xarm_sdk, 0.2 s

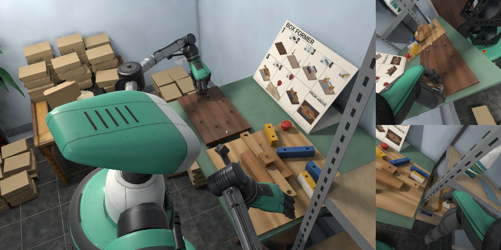R 381 -104 1005, 0 0 -100, 100 0 0, 96, tips 15 -12 123, 21 106 124, 4 106 125, -13 107 122, -28 104 102. L 369 617 845, 0 0 -100, -30 95 0, 30, tips 16 -24 124, 23 -69 125, 6 -70 125, -10 -42 57, -22 -41 52. Base. Camera 165 -477 1743, 9 70 -71, 98 -20 -8
right.set_servo_cartesian([380.8, -104.2, 1005.5, -180.0, 0.0, 90.0])
right.set_gripper_position(850)
right.move_thumb(14.9, -12.0, 123.1)
right.move_index(21.1, 105.7, 124.2)
right.move_middle(3.9, 106.2, 125.3)
right.move_ring(-12.5, 106.7, 121.6)
right.move_little(-28.2, 104.4, 102.2)
left.set_servo_cartesian([368.7, 617.1, 844.8, 179.9, 0.2, -162.5])
left.set_gripper_position(266)
left.move_thumb(15.9, -24.4, 124.3)
left.move_index(23.2, -69.3, 125.4)
left.move_middle(5.9, -69.6, 125.1)
left.move_ring(-10.2, -41.5, 57.4)
left.move_little(-22.2, -41.2, 52.2)
base.move(0.0, 0.0, 0.0)

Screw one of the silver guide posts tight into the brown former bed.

right.set_servo_cartesian([380.9, -104.1, 1005.4, -180.0, 0.0, 90.0])
right.move_index(21.1, 105.6, 124.3)
right.move_ring(-12.6, 106.7, 121.6)
left.set_servo_cartesian([368.5, 617.1, 844.8, 179.9, 0.1, -162.5])
left.set_gripper_position(288)
left.move_thumb(15.8, -22.8, 124.3)
left.move_index(23.0, -70.8, 125.4)
left.move_middle(5.9, -70.5, 125.1)
left.move_ring(-10.5, -40.7, 62.1)
left.move_little(-21.2, -38.2, 56.2)
base.move(-0.1, 0.0, 0.0)
